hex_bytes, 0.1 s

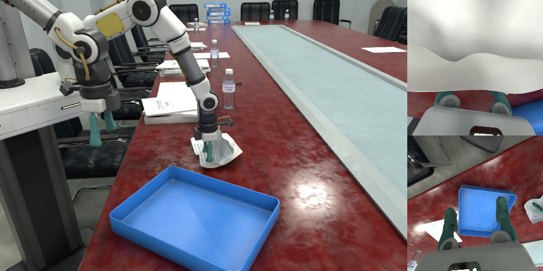R -235 305 647, -1 100 0, 13 0 99, 72. L 6 519 923, 0 100 1, 19 1 -98, 50. Camera 535, -1 44 90, 100 2 0

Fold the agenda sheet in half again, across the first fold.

8008008008008008000007FA7FF75B7F77F47FE017
